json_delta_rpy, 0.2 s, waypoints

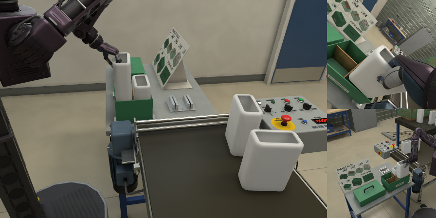R 394 16 181, 6 -4 -100, 93 -35 7, 0, tips 13 38 101, 14 48 104, 3 48 104, -10 46 103, -23 52 91. Base. Camera -29 -946 621, 50 68 -54, 82 -58 3

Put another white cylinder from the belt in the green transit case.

{"arm": {"position": {"x": 0.0, "y": -0.8, "z": -9.7}, "rotation": {"roll": 0.1, "pitch": 0.0, "yaw": 0.2}, "thumb": {"thumb_x": 2.5, "thumb_y": 23.3, "thumb_z": -14.1}, "index": {"index_x": 3.4, "index_y": -17.2, "index_z": -8.3}, "middle": {"middle_x": 0.6, "middle_y": -6.7, "middle_z": -3.7}, "ring": {"ring_x": 0.0, "ring_y": -2.8, "ring_z": -1.6}, "little": {"little_x": 0.0, "little_y": 0.1, "little_z": -0.2}}, "base": {"forward": -0.1, "left": 0.0, "turn_left": 0.0}}
